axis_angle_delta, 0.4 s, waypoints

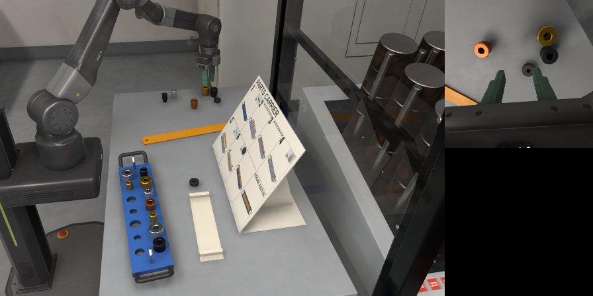R 600 304 100, -1 -1 -100, 60 80 -1, 42. Base. Camera 370 -1166 824, 16 80 -58, 98 -18 2

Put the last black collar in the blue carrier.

position: 3.3 5.2 -2.8; rotation: 0.83 -0.25 0.51 0.4
